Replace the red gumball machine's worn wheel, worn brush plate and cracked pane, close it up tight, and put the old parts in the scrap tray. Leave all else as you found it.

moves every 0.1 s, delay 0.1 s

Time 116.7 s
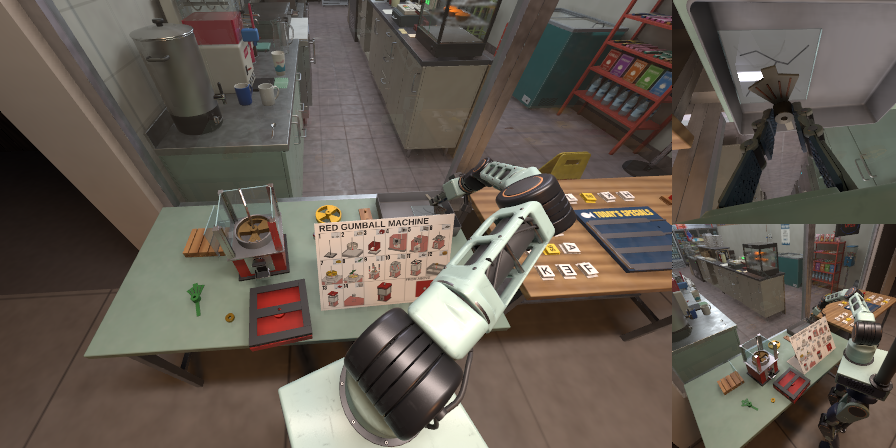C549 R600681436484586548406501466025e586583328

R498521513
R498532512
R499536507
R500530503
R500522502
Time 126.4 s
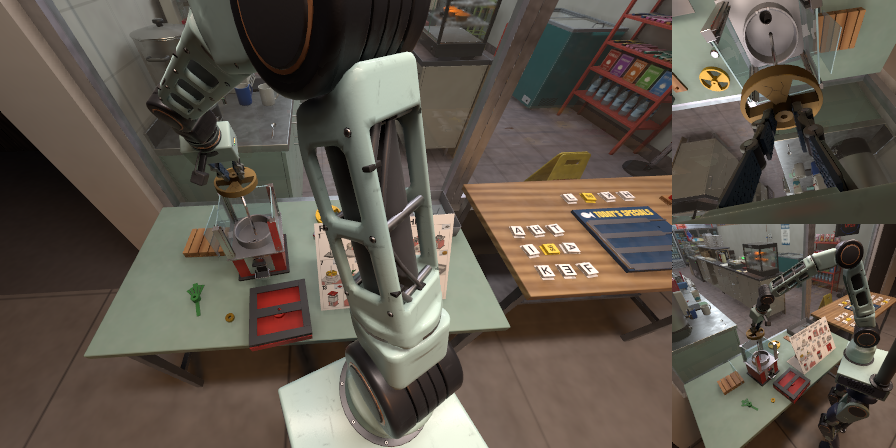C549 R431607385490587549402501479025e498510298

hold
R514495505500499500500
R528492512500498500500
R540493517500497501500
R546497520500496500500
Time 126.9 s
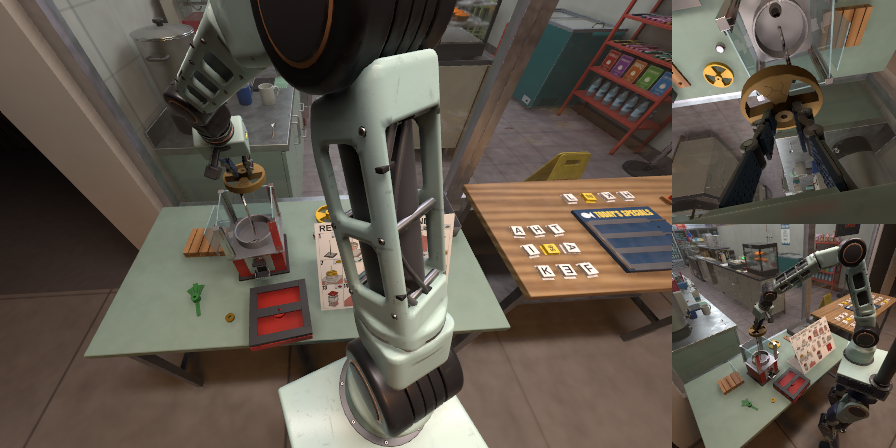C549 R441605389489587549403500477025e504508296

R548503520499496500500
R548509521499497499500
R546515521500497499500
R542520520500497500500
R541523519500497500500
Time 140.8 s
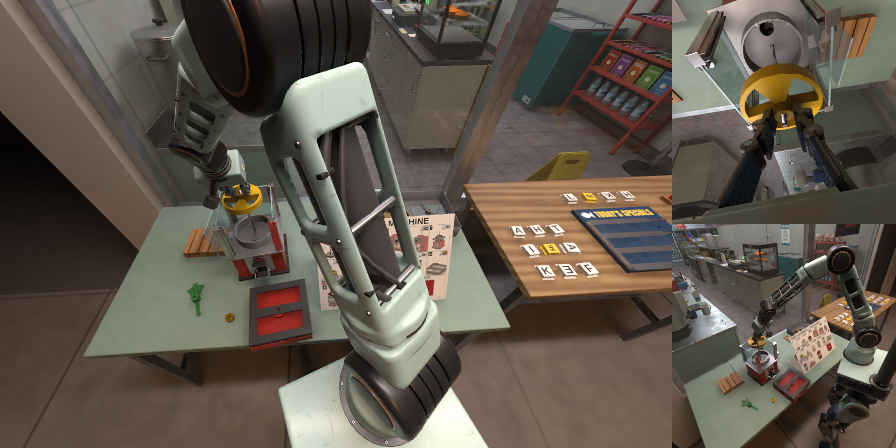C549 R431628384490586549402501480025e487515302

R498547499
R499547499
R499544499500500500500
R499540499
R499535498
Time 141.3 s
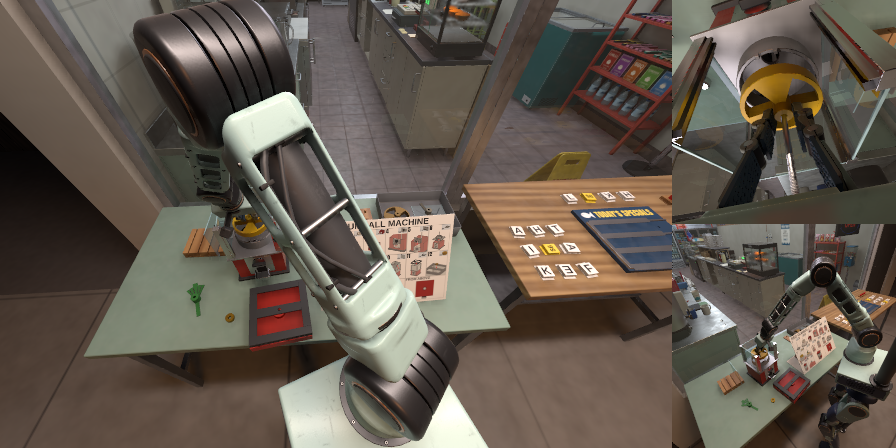C549 R431653385491587549402501480025e471526306

R499525498
R499515499
R499506499
hold
hold
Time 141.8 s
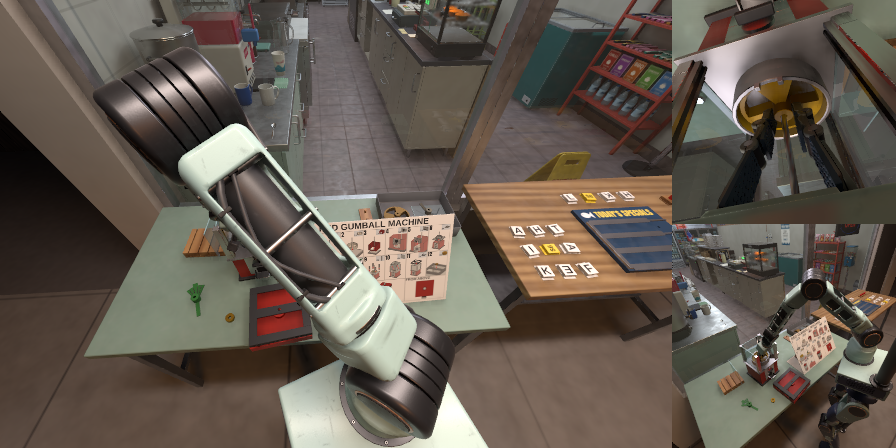C549 R430662385490586549402501480025e464531305

R499502499499500500519
hold
hold
hold
hold
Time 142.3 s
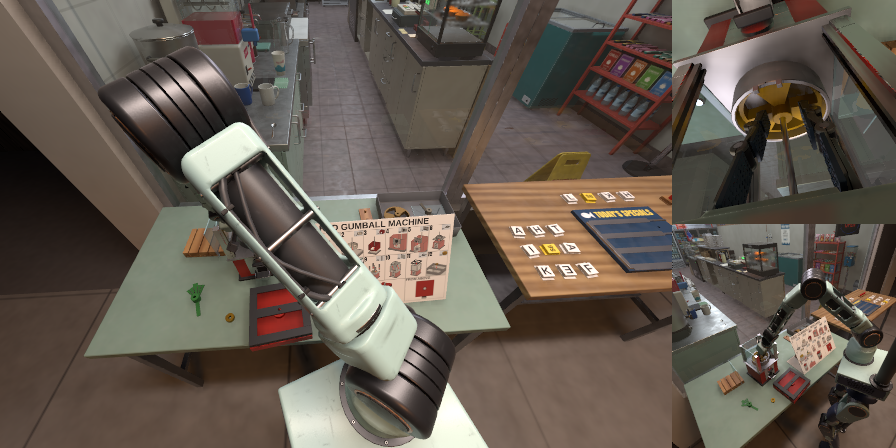C549 R430662384490587549402501480044e464531306

hold
hold
hold
R502489494
R504477487
R505465479
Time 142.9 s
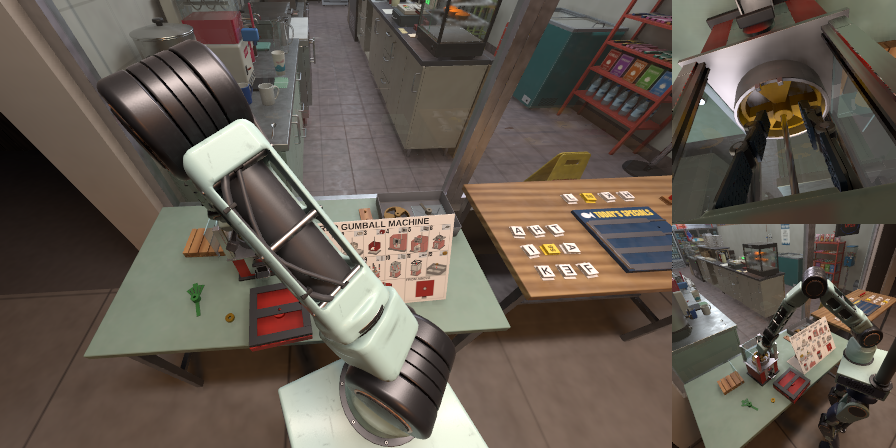C549 R431658382490587549402500480044e468527303

R505459476
R504455475
R503454477500501500500
R496454485499505500500
R487457492498508499500
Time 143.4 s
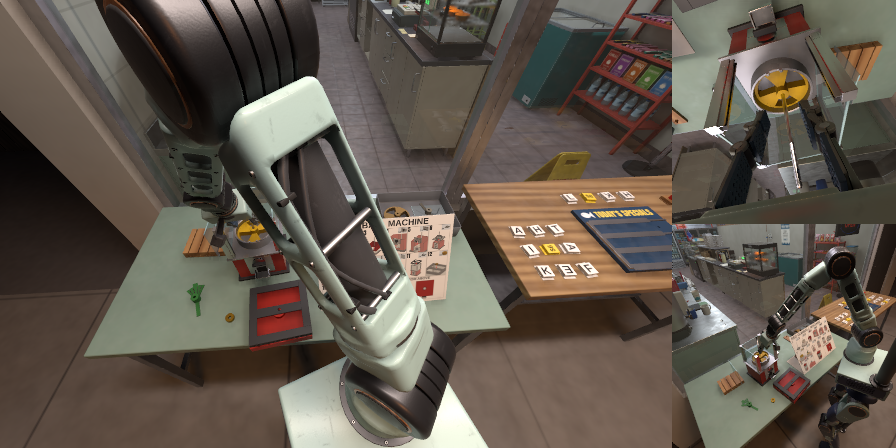C549 R432634370491586549402500482044e485512292

R476470490497509499500
R469484483498509500500
R462493473499508500500
R460501467499507500500e477510497
R461512467499507500500
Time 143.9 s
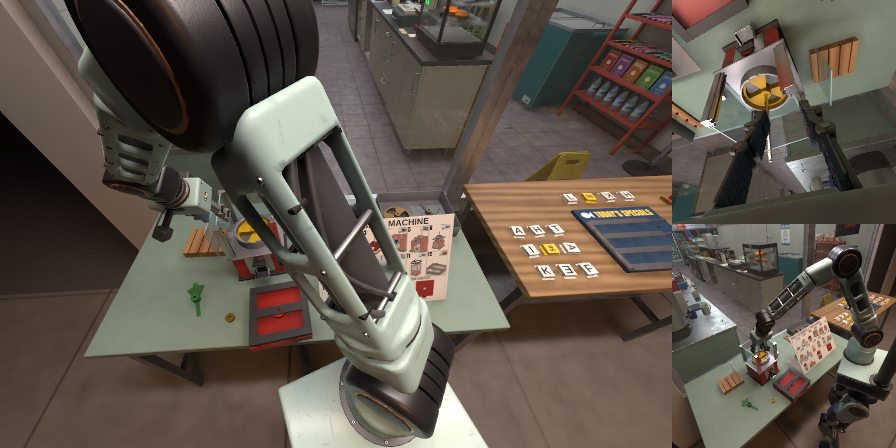C549 R415625359499588547400500498044e479514290

R463521470499507500500
R465530473499507500500
R470536478500507500500
R473542482500507501500
R474545485499507501500
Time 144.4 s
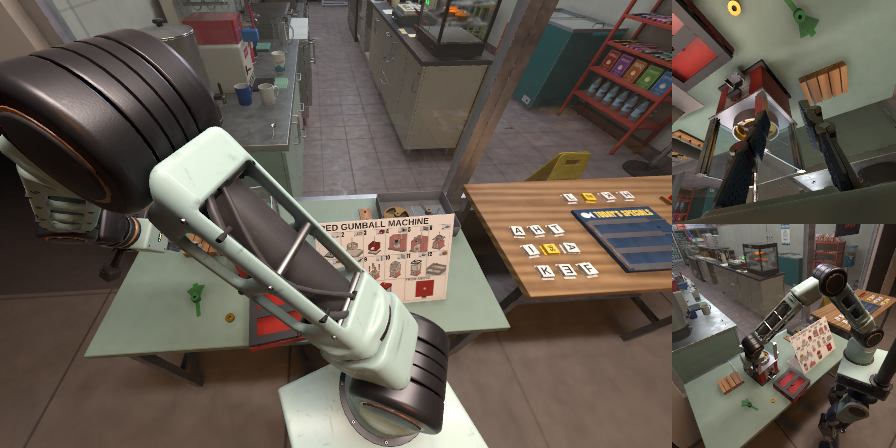C549 R398642345506589546401500512044e460528288

R476546487499507501500
R477547487500506501500
R479547489500506501500
R481547491500507501500
R482550493500507500500
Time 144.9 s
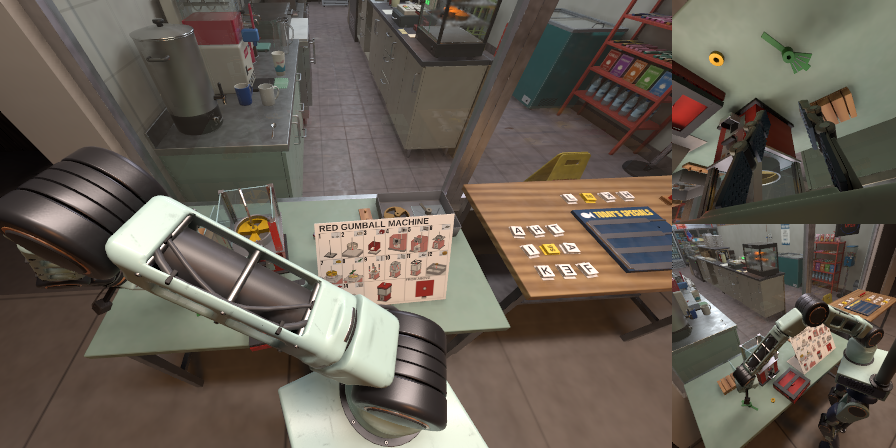C549 R385668339512589544403500526044e442550288

R483549494500506500500
R486542495500505501500e485542503
R490531497500504501500
R495516499
R498505499500500501500
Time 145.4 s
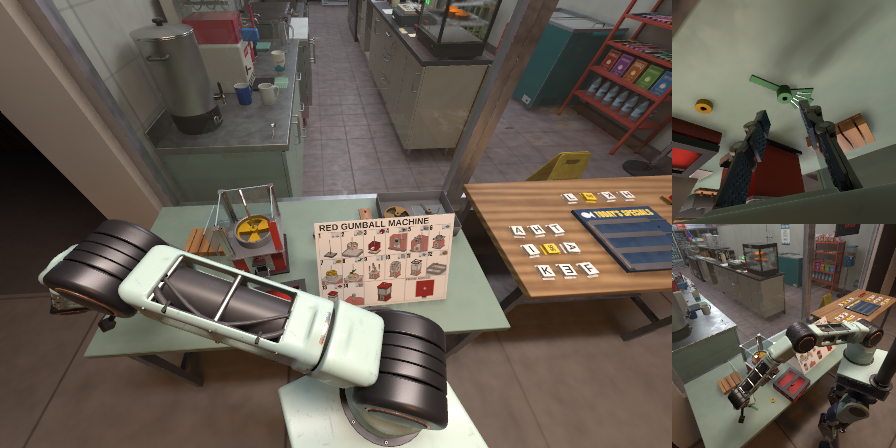C549 R379687336517589543406501534044e434570288

hold
hold
R501509504
R501519508
R503525512500501500500
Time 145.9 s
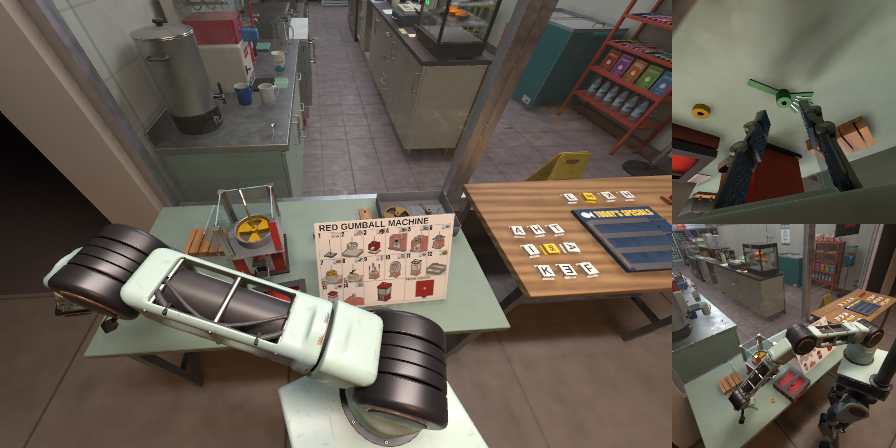C549 R379691338516589543406501534044e433573289

R504523512
R504519509
R503514506
R502507503
hold
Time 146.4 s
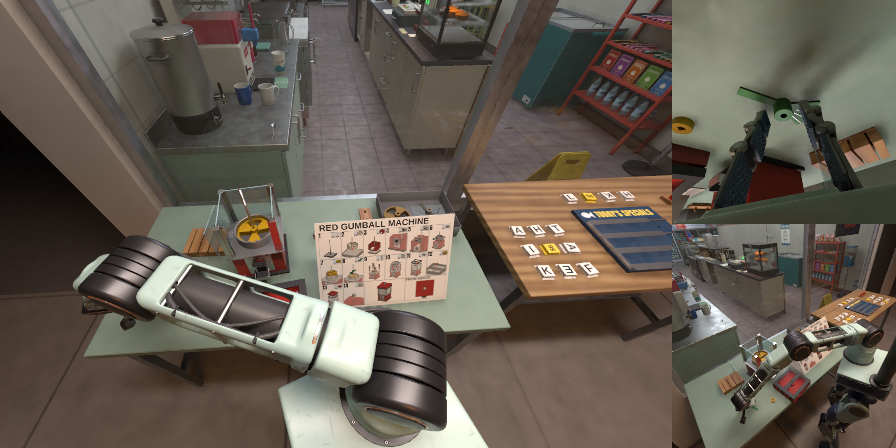C549 R381700342516589542406501535044e433580292

hold
R500499500500500500460
R500500500500500500460
R500500500500500500460
R500500500500500500467
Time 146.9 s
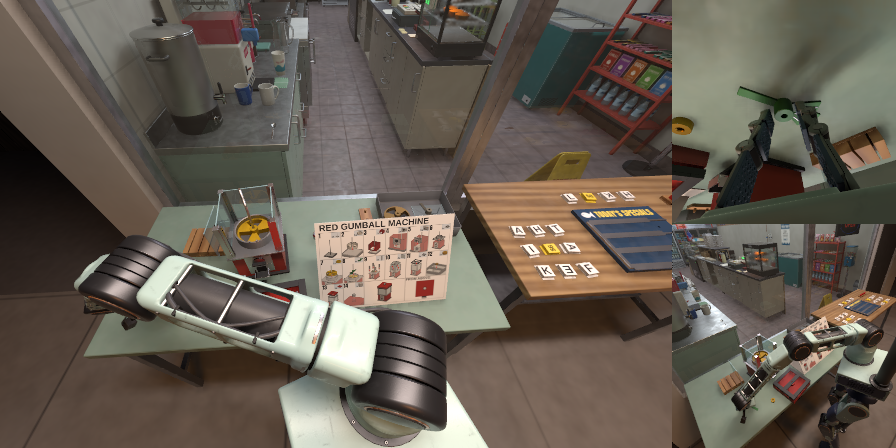C549 R381700342516589543406500535026e433580292

hold
hold
hold
hold
R500489500
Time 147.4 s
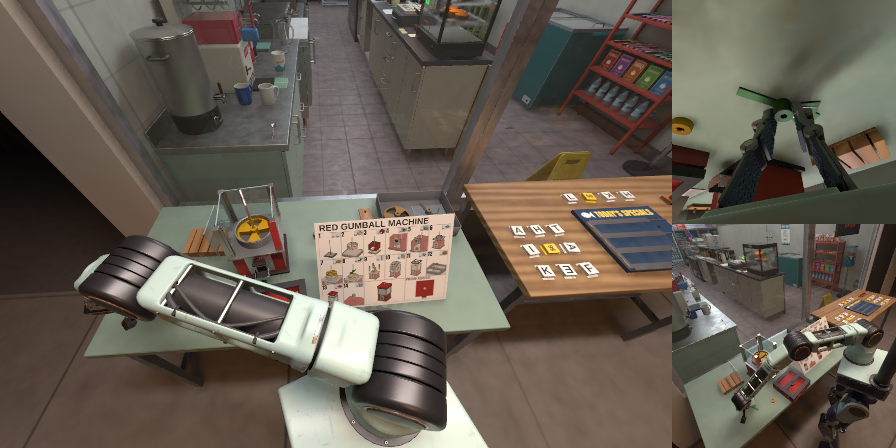C549 R381700342516589543406500535025e433580292

R500477500
R499470499
R500472498
R500483499
R500494500
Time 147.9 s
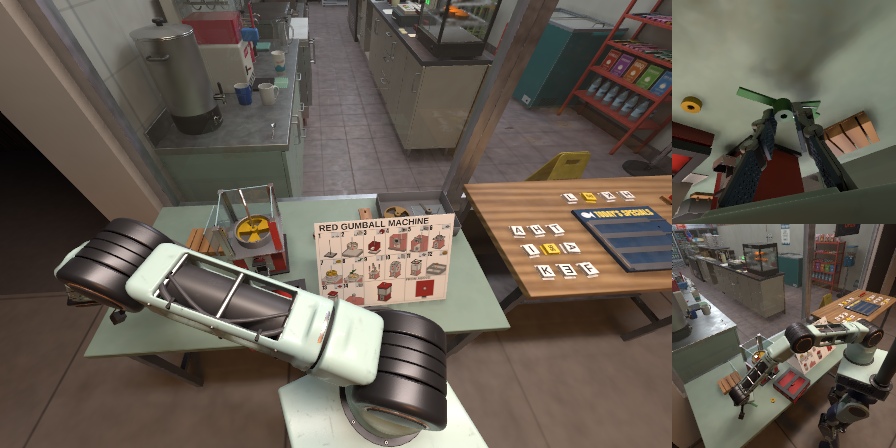C549 R381687342516589542406500535025e435570291

hold
hold
R504484502496490497500
R508468504490479495500
R512455508486471493500
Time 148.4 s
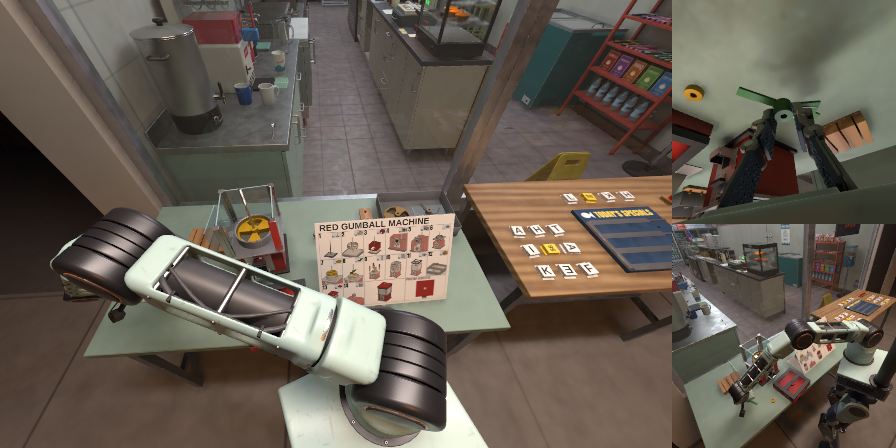C549 R383680343513591539402506520025e439562294

R514451510485467492500e537455537
R515446510485463493500
R516446509485463495500
R515448510486462496500
R516448512487461497500
